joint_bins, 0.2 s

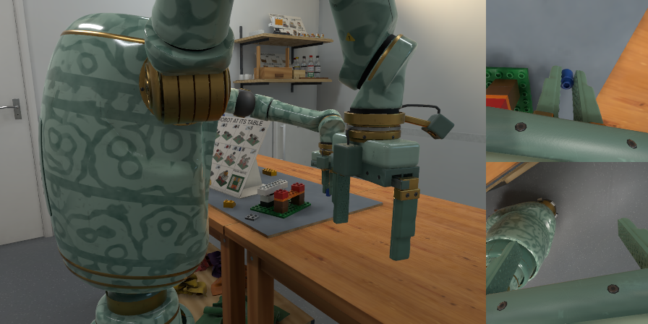R joints 14 138 -24 144 125 -50 46, 294 -373 205, 0 0 -100, 0 -100 0, 110. L joints 91 32 -95 72 -122 91 -145, 600 223 67, 1 -1 -100, 36 -93 1, 14. Torso joints 256. Base. Camera 11 -742 386, 29 93 -20, 95 -30 -1

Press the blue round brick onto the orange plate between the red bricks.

128 128 128 128 128 128 128 255 142 143 128 159 127 143 147 16 128 128 128 128
